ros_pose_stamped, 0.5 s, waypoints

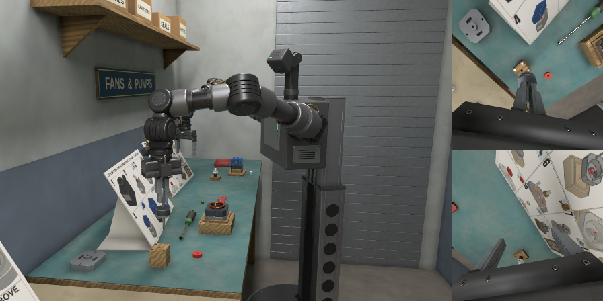R 484 -391 986, 0 0 -100, 78 -62 1, 94. L 612 427 1004, 0 0 -100, -95 -32 0, 8. Base. Camera 612 1471 1344, -18 -97 -19, -98 18 0
right_pose: {position: {x: 0.4844, y: -0.3906, z: 0.9863}, orientation: {x: 0.901, y: 0.435, z: 0.001, w: 0.002}}
right_gripper: {position: 0.0938}
left_pose: {position: {x: 0.6122, y: 0.4275, z: 1.0042}, orientation: {x: 0.811, y: -0.585, z: -0.001, w: 0.001}}
left_gripper: {position: 0.0076}
base: {forward: 0.0000, left: 0.0000, turn_left: 0.000}

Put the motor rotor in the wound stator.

right_pose: {position: {x: 0.4835, y: -0.3910, z: 0.9866}, orientation: {x: 0.901, y: 0.435, z: 0.001, w: 0.003}}
left_pose: {position: {x: 0.5097, y: 0.3159, z: 1.0381}, orientation: {x: 0.820, y: -0.573, z: 0.001, w: 0.001}}
left_gripper: {position: 0.0000}
